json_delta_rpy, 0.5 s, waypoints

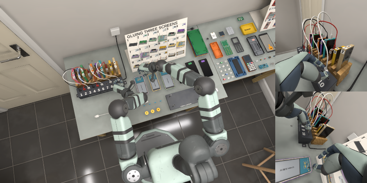R 597 -2 117, -12 12 -98, 74 67 -1, 11, tips 12 23 104, 13 56 105, 5 36 62, -8 34 55. L 597 162 107, 77 -20 -61, -26 -97 0, 5, tips 12 -26 105, 14 -49 106, 5 -38 53, -9 -37 47. Base. Camera 199 172 1253, 25 -9 -96, -28 -96 2

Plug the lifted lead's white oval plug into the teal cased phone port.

{"right": {"position": {"x": 0.0, "y": 0.3, "z": 0.1}, "rotation": {"roll": 0.1, "pitch": 0.0, "yaw": 0.0}, "grip": 0.14, "thumb": {"thumb_x": -0.1, "thumb_y": 0.1, "thumb_z": 0.0}, "index": {"index_x": -0.1, "index_y": -0.3, "index_z": 0.0}, "middle": {"middle_x": -0.1, "middle_y": 0.1, "middle_z": 0.7}, "ring": {"ring_x": 0.0, "ring_y": -0.5, "ring_z": -0.4}}, "left": {"position": {"x": 8.4, "y": -6.5, "z": -11.6}, "rotation": {"roll": -0.5, "pitch": -1.6, "yaw": 13.7}, "grip": 0.00, "thumb": {"thumb_x": 0.9, "thumb_y": -10.7, "thumb_z": -3.1}, "index": {"index_x": 1.2, "index_y": 10.1, "index_z": -4.1}, "middle": {"middle_x": 0.0, "middle_y": 0.5, "middle_z": 0.2}, "ring": {"ring_x": 0.0, "ring_y": 0.4, "ring_z": 0.0}}, "base": {"forward": -0.2, "left": 0.1, "turn_left": 0.0}}
